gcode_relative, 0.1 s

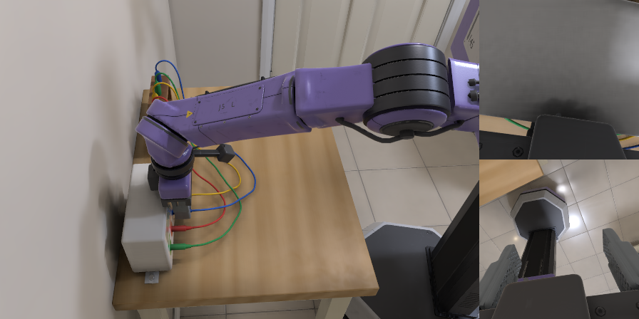R 359 -224 371, 0 0 -100, 0 -100 0, 94. L 642 302 42, -1 0 -100, 23 -97 0, 9. Base. Camera 458 742 693, 11 -66 -74, -99 -17 0

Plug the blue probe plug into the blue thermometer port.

T2 G91 G1 X0.5 Y0.3 Z-0.2 A0.0 B-0.3 C0.0 S28.4
